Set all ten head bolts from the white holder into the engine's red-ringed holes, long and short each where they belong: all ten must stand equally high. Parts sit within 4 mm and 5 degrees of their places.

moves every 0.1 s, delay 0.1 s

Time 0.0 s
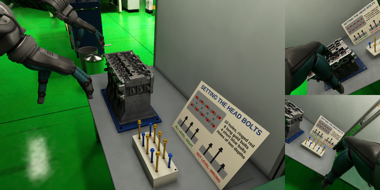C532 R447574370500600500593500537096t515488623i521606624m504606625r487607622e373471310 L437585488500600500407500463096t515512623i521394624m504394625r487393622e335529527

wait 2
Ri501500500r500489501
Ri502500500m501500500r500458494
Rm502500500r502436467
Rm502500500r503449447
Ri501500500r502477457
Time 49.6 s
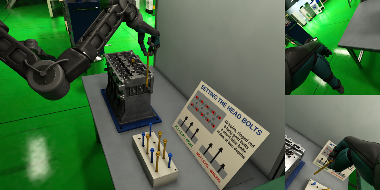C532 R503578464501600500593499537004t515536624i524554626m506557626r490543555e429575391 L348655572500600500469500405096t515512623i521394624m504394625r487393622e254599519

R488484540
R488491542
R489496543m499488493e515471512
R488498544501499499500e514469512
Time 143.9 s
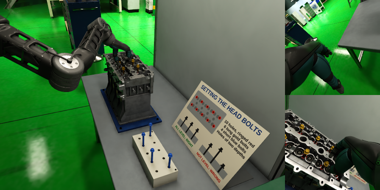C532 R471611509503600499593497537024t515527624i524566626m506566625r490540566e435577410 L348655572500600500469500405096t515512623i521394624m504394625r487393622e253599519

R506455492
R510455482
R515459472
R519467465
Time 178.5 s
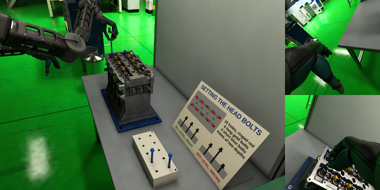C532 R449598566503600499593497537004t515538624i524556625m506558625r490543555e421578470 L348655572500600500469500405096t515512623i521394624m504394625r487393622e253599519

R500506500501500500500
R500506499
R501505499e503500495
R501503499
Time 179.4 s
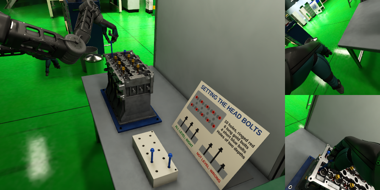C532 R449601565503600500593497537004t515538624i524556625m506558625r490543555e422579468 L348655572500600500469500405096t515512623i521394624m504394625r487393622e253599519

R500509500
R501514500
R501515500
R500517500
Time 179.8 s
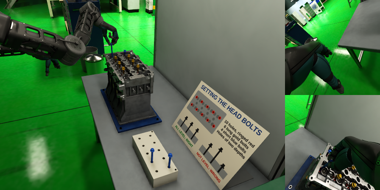C532 R449605565503600500593497537004t515538624i524556625m506558625r490543555e421580468 L348655572500600500469500405096t515512623i521394624m504394625r487393622e253599519

R500517499
R499516499
R500514500
R500513501
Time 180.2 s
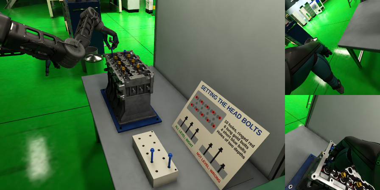C532 R449612565503600500593497537004t515538624i524556625m506558625r490543555e420583466 L348655572500600500469500405096t515512623i521394624m504394625r487393622e253599519

R500510501
R499507500
R499506500
R500505501
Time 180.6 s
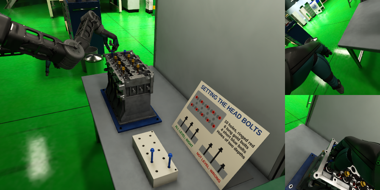C532 R449616565503600500593497537004t515538624i524556625m506558625r490543555e420584466 L348655572500600500469500405096t515512623i521394624m504394625r487393622e253599519

R500504501
hold
R500501500
hold
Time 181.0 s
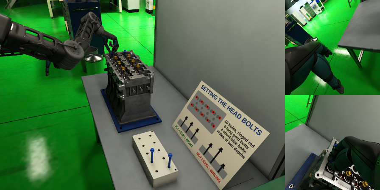C532 R449617566503600500593497537004t515538624i524556625m506558625r490543555e419585466 L348655572500600500469500405096t515512623i521394624m504394625r487393622e253599519

hold
Rt502510497i498495499m500492496
Rt501503499i499498500m500497499
Rt500499500i500501500m500501500
Rt500497500i500503499m500503500
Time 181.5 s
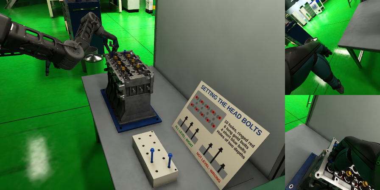C532 R449617566503600500593497537006t515537625i524556626m506558626r490543555e419585466 L348655572500600500469500405096t515512623i521394624m504394625r487393622e253599519

Rt500495500i500505500m500506500
Rt500490500i500510500m500510500r500498505
Rt500492500i500508500m500505500r500499505
Rt500496500i500505500r500500506
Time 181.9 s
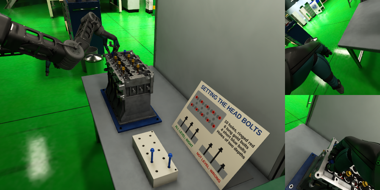C532 R449617566503600500593497537020t515530625i524564626m506566625r490542558e419585466 L348655572500600500469500405096t515512623i521394624m504394625r487393622e253599519

Rr500499506
hold
Rr500499504
hold
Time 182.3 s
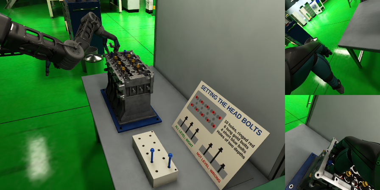C532 R449617566503600500593497537024t515528625i524567626m506566625r490540565e419585466 L348655572500600500469500405096t515512623i521394624m504394625r487393622e253599519

Rr500500501
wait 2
R500495500
R501489500
R501480501
R501472500
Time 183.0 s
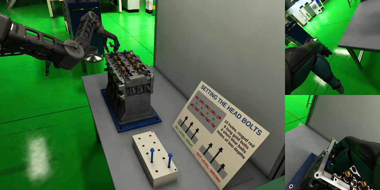C532 R449615566503600500593497537024t515528625i524567626m506566625r490541566e420584466 L348655572500600500469500405096t515512623i521394624m504394625r487393622e253599519

R501463497
R503457492
R507457482e516487490
R511462471
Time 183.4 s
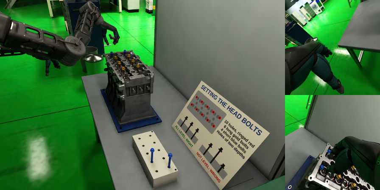C532 R450601564504600500593497537024t515528625i524567626m506566625r490541566e422580467 L348655572500600500469500405096t515512623i521394624m504394625r487393622e253599519

R515473460
R517484455500500501500
R518490452
R518490452
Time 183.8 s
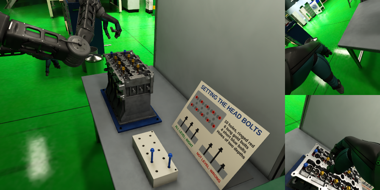C532 R455590550504600501593497537024t515528625i524567626m506566625r490541566e430578456 L348654572500600500469500405096t515512623i521394624m504394625r487393622e253599519

R517490451
R516491451
R517491451
R518491451499500501500
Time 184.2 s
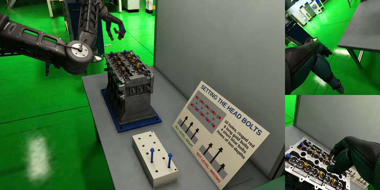C532 R462586530503600501593497537024t515528625i524567626m506566625r490541566e436577437 L348655572500600500469500405096t515512623i521394624m504394625r487393622e253599519

R518490451
R517490451
R516489452
R516489453500500501500
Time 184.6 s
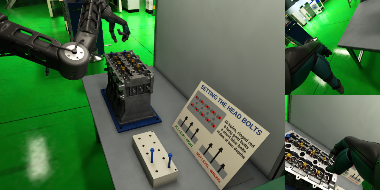C532 R469582512503600500593497537024t515528625i524567626m506566625r490541566e439571417 L348655572500600500469500405096t515512623i521394624m504394625r487393622e253599519

R518490453
R519491452
R519492450
R518494449499500501500
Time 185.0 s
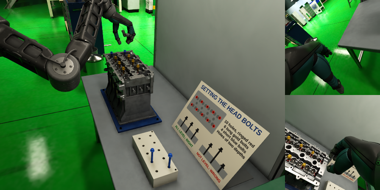C532 R475578493502600501593498537024t515528625i524567626m506566625r490541566e434577405 L348655572500600500469500405096t515512623i521394624m504394625r487393622e253599519

R518500449
R518506450
R517513451
R516519453
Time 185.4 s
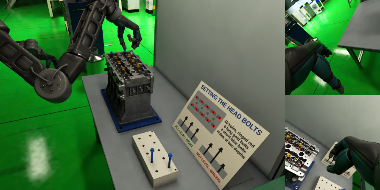C532 R483577472501600501593499538024t515528625i524567626m506566625r490541566e426586399 L348655572500600500469500405096t515512623i521394624m504394625r487393622e253599519

R516524457e477515483
R516528461
R516531462
R516533462
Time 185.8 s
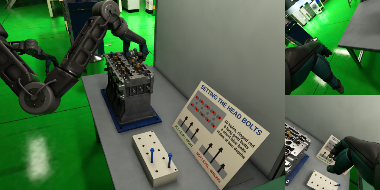C532 R491586452501600500593499537024t515528625i524567626m506566625r490541566e417593392 L348655572500600500469500405096t515512623i521394624m504394625r487393622e253599519

R515534462499501501500
R514533461
R514532460500500500500
R513532459
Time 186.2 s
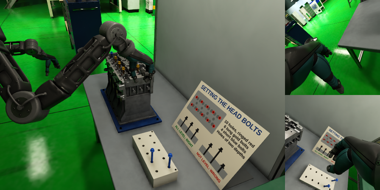C532 R497600436500600500593501537024t515528625i524567626m506566625r490541566e408597388 L348655572500600500469500405096t515512623i521394624m504394625r487393622e253599519

R513533461
R513534463
R512536466
R511539468
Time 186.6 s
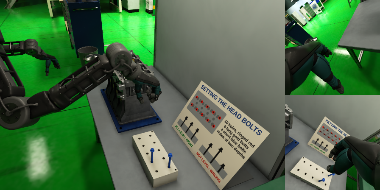C532 R502613420500600500593500537024t515528625i524567626m506566625r490541566e402600385 L348655572500600500469500405096t515512623i521394624m504394625r487393622e253599519

R509543472
R508545477
R505549484
R504551490
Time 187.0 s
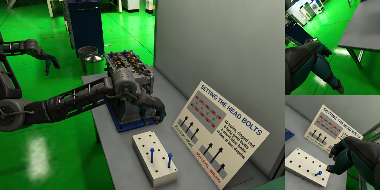C532 R506630408500600500593500537024t515528625i524567626m506566625r490541566e398602385 L348655572500600500469500405096t515512623i521394624m504394625r487393622e253599519

R502550495
R501545497
R500538498
R500530500
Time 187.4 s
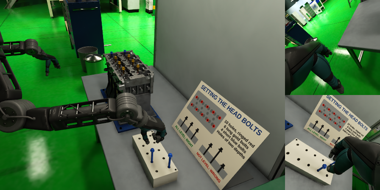C532 R507648406500600500593500537024t515528625i524567626m506566625r490541566e397604388 L348655572500600500469500405096t515512623i521394624m504394625r487393622e253599519

R500521500
R500514500
R500507500
hold
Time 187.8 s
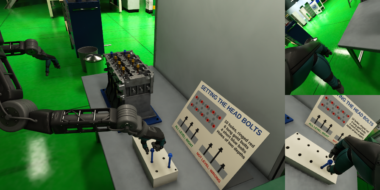C532 R507660405500600500593500537024t515528625i524567626m506566625r490541566e397606390 L348655572500600500469500405096t515512623i521394624m504394625r487393622e253599519

hold
Rt500506500i500494500m500495500
hold
Rt500506500i499493500m500495500
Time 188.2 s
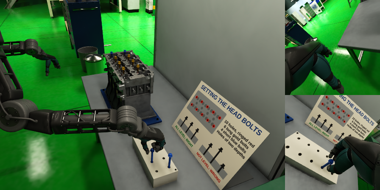C532 R507661405500600500593500537019t515530625i524564626m506564625r490541566e397606390 L348655572500600500469500405096t515512623i521394624m504394625r487393622e253599519

Rt500506500i499493500m500495500
Rt500505500i500493500m500495500
Rt500501499i500498499m500497499
Rt501507497i499496498r500500499
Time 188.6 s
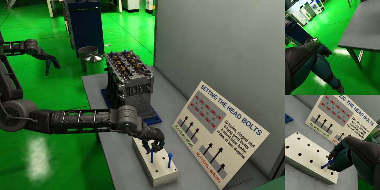C532 R507660405500600500593500537010t515534626i524558627m506559626r490541566e396606390 L348655572500600500469500405096t515512623i521394624m504394625r487393622e253599519

Rt501513495i498495497m500496497r500500497
Rt502517494i498493497m500495497
Rt501512496i499494498m500496498r500500497
Rt501507498i500496499m500498499r500500497
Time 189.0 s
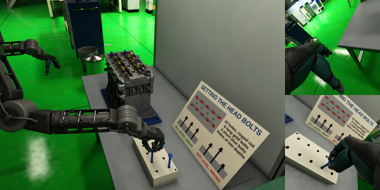C532 R508660405500600500593500537005t515537624i523557625m506558624r490541563e397606390 L348655572500600500469500405096t515512623i521394624m504394625r487393622e253599519

Rm500497499
Rt501508498r500500497
hold
hold
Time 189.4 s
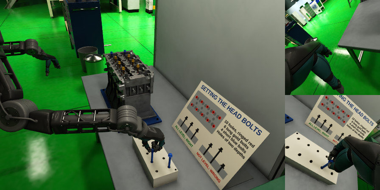C532 R508660405500600500593500537006t515537624i524556625m506558624r490541560e396606390 L348655572500600500469500405096t515512623i521394624m504394625r487393622e253599519

Rr500501499
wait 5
R499497500
R499492500
R500484500t501509497i498495498m500495498r500501499
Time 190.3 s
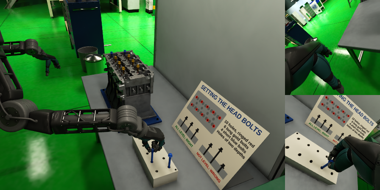C532 R507660405500600500593500537006t515537624i524556625m506559625r490542559e396606390 L348655572500600500469500405096t515512623i521394624m504394625r487393622e253599519

R501477499r500501498
R501468500
R501462500t502511497i499494499
R501457501t502512496i499494498m499494497r500501499
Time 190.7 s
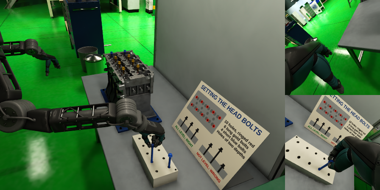C532 R507651405500600500593500537006t515537624i523556625m506559625r490543557e396605388 L348655572500600500469500405096t515512623i521394624m504394625r487393622e253599519

R501455502t502513495i499493497
R500457507t502512496m500493497
R499460514m500493497
R498465523i498494498
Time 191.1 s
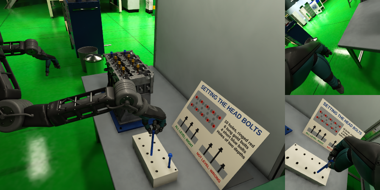C532 R507634406500600500593500537004t515538624i524556625m506559625r490543556e398602385 L348655572500600500469500405096t515512623i521394624m504394625r487393622e253599519

R498469528
R497471532
R496472534
R496472533
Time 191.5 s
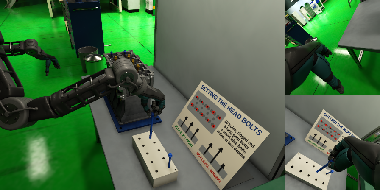C532 R506620417500600500593500537005t515538624i524556625m506559625r490543556e402600386 L348655572500600500469500405096t515512623i521394624m504394625r487393622e253599519

R497471533
R497471533500500499500
R497470534
R496471534
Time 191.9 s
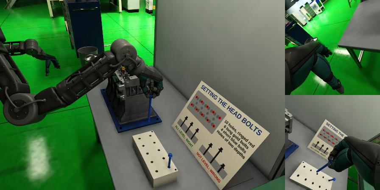C532 R505609431501600500593499537005t515538624i524556625m506559625r490543556e407598389 L348655572500600500469500405096t515512623i521394624m504394625r487393622e253599519

R496471534501500500500
R497471534
R497472534e520486509
R497472534e521484509
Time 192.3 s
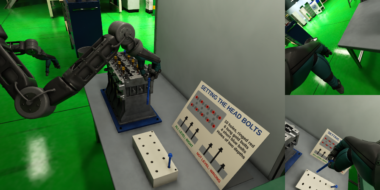C532 R503598443501600500593499537005t515538624i524556625m506559625r490543556e415595393 L348655572500600500469500405096t515512623i521394624m504394625r487393622e253599519

R497473534500500499500e520484510
R496476535
R496478537
R496482539501499500500
